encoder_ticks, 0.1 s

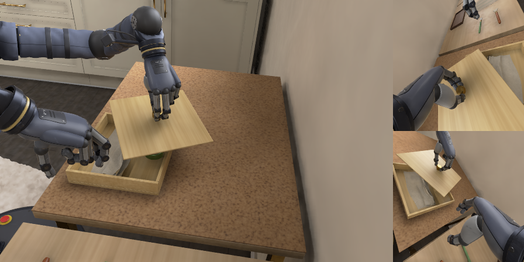R joints 104 80 -69 136 93 -83 40, 388 -257 157, 0 0 -100, 95 32 0, 67, tips 15 5 125, 23 88 126, 6 88 126, -10 40 66, -21 39 60. L joints 78 18 -55 87 82 -84 -10, 545 -25 106, 0 1 -100, -29 96 1, 16, tips 15 -31 124, 23 -64 125, 5 -61 125, -10 -43 56, -22 -42 51. Torso joints 504. Base. Camera 529 -694 557, 14 78 -61, 99 -14 5
3227,2958,1266,3592,3111,1101,2498,67,15,5,125,23,88,126,6,88,126,-10,40,66,-21,39,60,2940,2248,1420,3039,2983,1094,1937,16,15,-31,124,23,-64,125,5,-61,125,-10,-43,56,-22,-42,51,504,0,0,2048

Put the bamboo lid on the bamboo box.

3227,2959,1266,3593,3111,1102,2498,67,15,5,125,23,89,126,6,88,126,-10,40,66,-21,39,60,2932,2238,1427,3052,3015,1084,1891,1,18,-56,115,21,-47,119,5,-52,120,-11,-43,56,-21,-41,51,504,0,0,2048
